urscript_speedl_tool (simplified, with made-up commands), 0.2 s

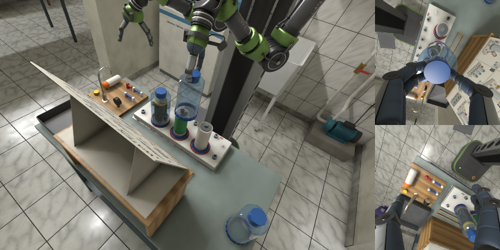R -196 445 888, 0 100 0, 100 0 1, 126, tips 0 -75 145, 12 74 146, -12 74 146. L 59 356 528, 0 100 0, -31 -1 -95, 39, tips 0 28 145, 12 -29 147, -12 -26 146. Base. Camera 750, 9 76 65, 99 -12 0

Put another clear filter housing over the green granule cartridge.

right: speedl(in_tool([0.000, 0.000, 0.000, 0.00, 0.00, 0.00]), a=5)
right: rq_move(0)
right: set_thumb([0.000, 0.000, 0.000])
right: set_index([0.000, 0.000, 0.000])
right: set_middle([0.000, 0.000, 0.000])
left: speedl(in_tool([-0.039, -0.037, 0.000, 0.00, 0.00, 0.00]), a=5)
left: rq_move(207)
left: set_thumb([0.000, 0.000, 0.000])
left: set_index([0.000, 0.000, 0.000])
left: set_middle([0.000, 0.000, 0.000])
set_base([0.000, 0.000, 0.00])
